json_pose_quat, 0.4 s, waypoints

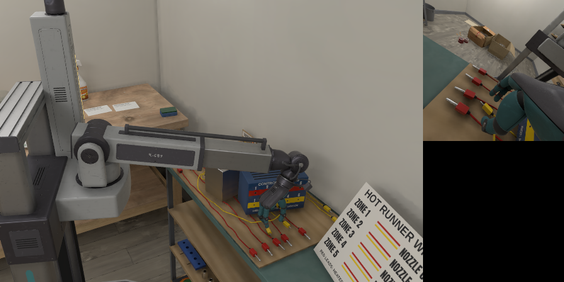R 645 -127 915, 8 -9 -99, -96 -28 -5, 43, tips 15 16 122, 24 77 123, 6 72 123, -9 32 79, -18 32 70. Base. Camera 255 -1260 1884, 13 87 -48, 99 -14 1
{"arm": {"position": [0.645, -0.127, 0.915], "rotation": [0.011, 0.798, -0.600, 0.058], "gripper": 0.043, "thumb": [0.015, 0.016, 0.122], "index": [0.024, 0.077, 0.123], "middle": [0.006, 0.072, 0.123], "ring": [-0.009, 0.032, 0.079], "little": [-0.018, 0.032, 0.070]}, "base": [0.000, 0.000, 0.000]}

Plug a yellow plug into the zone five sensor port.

{"arm": {"gripper": 0.034, "thumb": [0.015, 0.018, 0.122], "index": [0.024, 0.069, 0.123], "middle": [0.006, 0.070, 0.123], "ring": [-0.009, 0.031, 0.077], "little": [-0.017, 0.032, 0.071]}}
